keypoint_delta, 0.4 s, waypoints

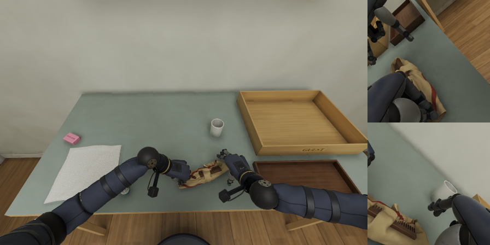R 167 606 282, -6 96 27, -22 -28 93, 96, tips 15 -11 124, 23 104 125, 6 101 125, -10 40 65, -21 39 59. L -11 660 246, 0 100 0, -100 0 -6, 0, tips 8 -50 123, 19 -42 122, 6 -47 64, -10 -43 56, -22 -42 51. Base. Head 0 49. Camera 674, 0 75 66, 100 0 0

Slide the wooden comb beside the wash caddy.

R499501500500500500498500500t500501501i500499501m500502500r500500501l500500500 L500502501499500499499500499t509481493i502513492m500501499r500500500l501501500 B500500500
